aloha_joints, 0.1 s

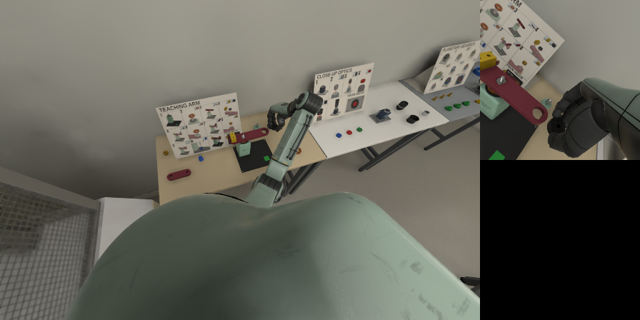R joints 64 34 93 29 -101 -41, 449 -501 208, -1 -1 -100, 98 -18 0, 27, tips 20 32 148, 31 78 150, 8 79 150, -13 52 67. Torso joints 726. Base. Head -34 60. Camera 85 -38 830, 41 -28 -87, -56 -83 0
[1.110, 0.588, 1.627, 0.505, -1.760, -0.723, 0.24, 0.020, 0.032, 0.148, 0.031, 0.078, 0.150, 0.008, 0.079, 0.150, -0.013, 0.052, 0.067, 0.726, 0.000, 0.000, 0.000, -0.595, 1.049]

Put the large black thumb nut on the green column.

[1.063, 0.592, 1.646, 0.565, -1.827, -0.782, 0.11, 0.021, 0.046, 0.145, 0.030, 0.071, 0.148, 0.008, 0.073, 0.148, -0.013, 0.052, 0.067, 0.726, 0.000, 0.000, 0.000, -0.592, 1.049]
